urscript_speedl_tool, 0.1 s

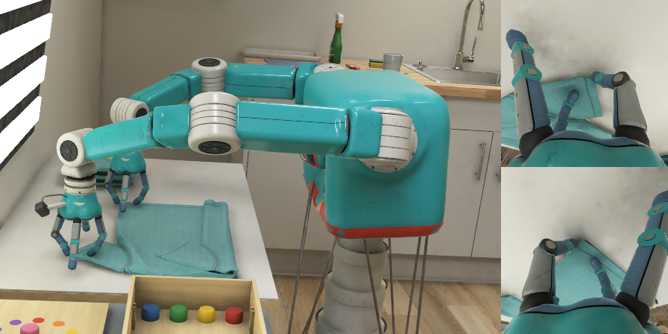R -253 586 1664, 0 100 0, 100 0 7, 30, tips 0 -22 123, 96 0 108, 0 21 123, -94 0 110. L -295 589 1346, 1 100 -1, -100 1 -8, 29, tips 0 22 123, 90 0 114, 0 -21 123, -96 0 108. Base. Camera 1343, 2 28 96, 100 -8 0

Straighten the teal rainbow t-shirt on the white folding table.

speedl(in_tool([0.000, 0.006, 0.014, 0.00, 0.00, 0.00]), a=5) # right
rq_move(195) # right
set_thumb([0.000, 0.000, 0.000]) # right
set_index([0.000, 0.000, 0.000]) # right
set_middle([0.000, 0.000, 0.000]) # right
set_ring([0.000, 0.000, 0.000]) # right
speedl(in_tool([-0.001, -0.001, 0.009, 0.00, 0.00, 0.00]), a=5) # left
rq_move(197) # left
set_thumb([0.000, 0.000, 0.000]) # left
set_index([0.000, 0.000, 0.000]) # left
set_middle([0.000, 0.000, 0.000]) # left
set_ring([0.000, 0.000, 0.000]) # left
set_base([0.000, 0.000, 0.00])
